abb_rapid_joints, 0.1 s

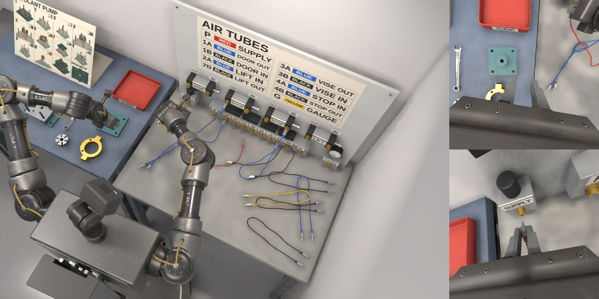R joints 96 -11 -110 54 -56 -17 -18, 732 59 76, 63 8 -77, -5 -99 -15, 12. L joints 127 40 -110 127 -71 6 -15, 496 239 201, 34 -7 -94, -20 -98 0, 28. Torso joints 656. Base. Camera -132 -440 1692, 42 14 -90, 40 -92 5
T_ROB_R: MoveAbsJ [96.0,-10.7,-109.6,54.0,-55.9,-17.2,-18.5], vmax, fine, tool0;
T_ROB_R: g_MoveTo 12.4;
T_ROB_L: MoveAbsJ [127.5,39.6,-110.0,127.3,-71.2,5.8,-14.6], vmax, fine, tool0;
T_ROB_L: g_MoveTo 27.9;
Set_torso [656.2];
Set_base [0.0,0.0,0.0];

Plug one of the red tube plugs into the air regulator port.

T_ROB_R: MoveAbsJ [96.0,-10.6,-109.7,54.0,-55.7,-17.2,-18.6], vmax, fine, tool0;
T_ROB_R: g_MoveTo 0.0;
Set_base [0.2,0.0,0.0];
